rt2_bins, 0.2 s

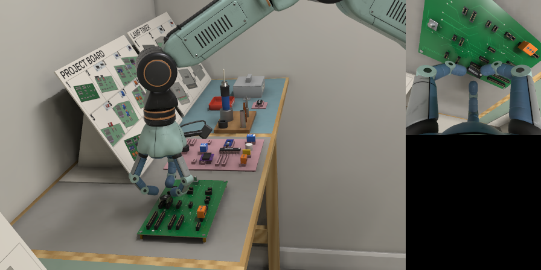R 589 147 889, 3 1 -100, 13 99 2, 29, tips 0 -23 132, 20 11 133, -20 11 132. Camera 397 1049 1354, 11 -93 -36, -99 -9 -8

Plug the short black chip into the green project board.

0 128 128 130 126 133 128 202 128 128 128 128 128 128 128 128 128
